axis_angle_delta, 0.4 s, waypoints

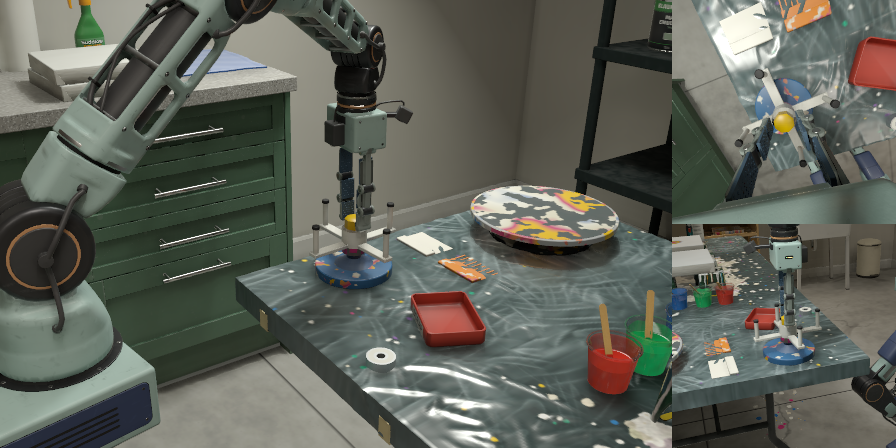R 584 69 112, 1 0 -100, -24 -97 0, 42. Camera -219 -735 592, 63 67 -40, 73 -68 1

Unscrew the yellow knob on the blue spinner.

position: -0.1 0.0 0.0; rotation: 0.01 0.01 -1.00 6.7; gripper: 4.6
